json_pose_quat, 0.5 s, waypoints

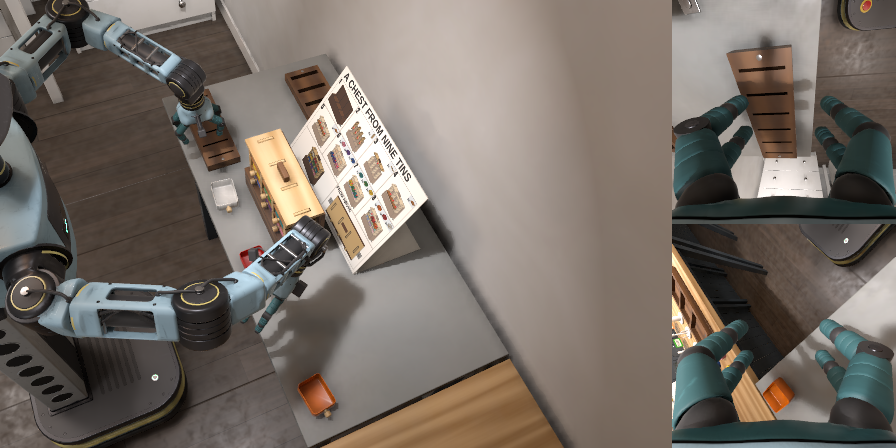R 433 -296 107, -58 -23 -78, 59 55 -60, 70, tips 19 -43 131, 19 43 131, -19 43 131, -19 -43 131. L 472 230 111, 8 13 -99, -99 10 -7, 71, tips 19 44 131, 19 -43 131, -19 -43 131, -19 43 131. Base. Camera 282 -779 1352, 27 43 -86, 91 -41 8
{"right": {"position": [0.433, -0.296, 0.107], "rotation": [0.227, -0.409, -0.850, 0.242], "gripper": 0.070, "thumb": [0.019, -0.043, 0.131], "index": [0.019, 0.043, 0.131], "middle": [-0.019, 0.043, 0.131], "ring": [-0.019, -0.043, 0.131]}, "left": {"position": [0.472, 0.230, 0.111], "rotation": [0.074, -0.671, 0.737, 0.021], "gripper": 0.071, "thumb": [0.019, 0.044, 0.131], "index": [0.019, -0.043, 0.131], "middle": [-0.019, -0.043, 0.131], "ring": [-0.019, 0.043, 0.131]}, "base": [0.000, 0.000, 0.000]}

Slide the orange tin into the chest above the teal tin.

{"right": {"position": [0.442, -0.341, 0.110], "rotation": [0.229, -0.696, -0.632, 0.253], "middle": [-0.019, 0.044, 0.131]}, "left": {"position": [0.472, 0.229, 0.111], "middle": [-0.019, -0.044, 0.131]}}
